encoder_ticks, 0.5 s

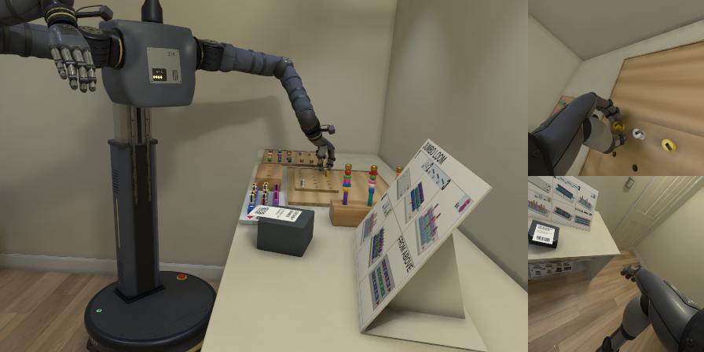R joints 67 97 -48 130 78 -77 46, 415 -400 351, 0 0 -100, 98 -18 0, 96, tips 15 -30 113, 21 123 113, 4 124 114, -13 124 110, -29 118 91. L joints 75 75 -112 99 44 -75 130, 421 537 38, 0 0 -100, -7 -100 0, 23, tips 15 -28 125, 24 -66 125, 6 -65 125, -10 -40 66, -22 -39 59. Torso joints 749. Base. Camera 1311 -761 410, -66 70 -26, 72 69 4
2813,3148,1502,3522,2938,1174,2568,96,15,-30,113,21,123,113,4,124,114,-13,124,110,-29,118,91,2898,2899,776,3176,2551,1193,3523,23,15,-28,125,24,-66,125,6,-65,125,-10,-40,66,-22,-39,59,749,0,0,2048

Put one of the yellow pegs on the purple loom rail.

2813,3148,1502,3522,2938,1173,2568,96,15,-30,112,21,123,113,4,123,114,-13,124,111,-29,120,90,2898,2899,776,3176,2550,1194,3523,11,15,-35,125,24,-59,125,6,-60,125,-10,-40,66,-21,-39,59,749,0,0,2048
